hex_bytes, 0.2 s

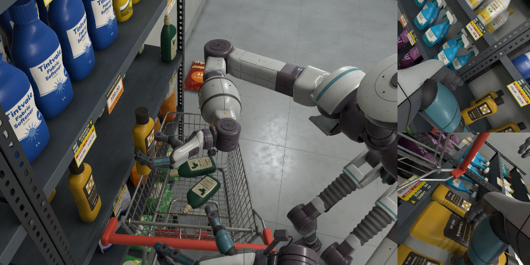R -126 868 733, -95 -3 30, -30 -6 -95, 70, tips 23 16 153, 30 106 155, 6 107 154. L 1 771 401, -60 16 78, 77 -14 62, 119, tips 21 13 152, 30 -130 154, 6 -130 154. Camera 1923, 3 74 67, 100 -4 0

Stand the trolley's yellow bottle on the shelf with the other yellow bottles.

8037F788B800800800895800800800800800800800800800800800801800800800000800800800800800800800800800
